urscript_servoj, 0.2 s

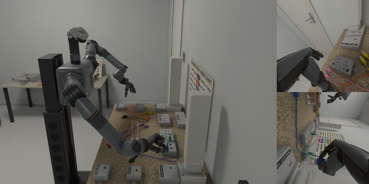R joints 69 90 -119 90 54 50 -31, 607 -423 152, 88 9 -47, 3 97 23, 4, tips 16 31 123, 25 59 125, 6 45 63, -14 43 57. L joints 59 123 -85 138 -132 58 -69, 370 411 148, 10 -6 -99, -56 -83 -1, 96, tips 17 13 122, 29 -106 123, 6 -107 125, -18 -107 121. Torso joints 646. Base. Camera 497 -1399 808, -3 94 -34, 100 3 0
servoj([1.2079, 1.5687, -2.0851, 1.5752, 0.9356, 0.8773, -0.5471]) # right
rq_move(243) # right
set_thumb([0.016, 0.031, 0.123]) # right
set_index([0.025, 0.059, 0.125]) # right
set_middle([0.006, 0.045, 0.063]) # right
set_ring([-0.014, 0.043, 0.057]) # right
servoj([1.0382, 2.1395, -1.4770, 2.4099, -2.2979, 1.0075, -1.2054]) # left
rq_move(0) # left
set_thumb([0.017, 0.013, 0.122]) # left
set_index([0.029, -0.106, 0.123]) # left
set_middle([0.006, -0.107, 0.125]) # left
set_ring([-0.018, -0.107, 0.121]) # left
set_torso([0.646])
set_base([0.000, 0.000, 0.0000])

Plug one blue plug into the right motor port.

servoj([1.1197, 1.4456, -2.0596, 1.4290, 1.0015, 0.9538, -0.6010]) # right
rq_move(255) # right
set_thumb([0.026, 0.064, 0.108]) # right
set_index([0.022, 0.027, 0.107]) # right
set_base([0.000, 0.000, 0.0005])
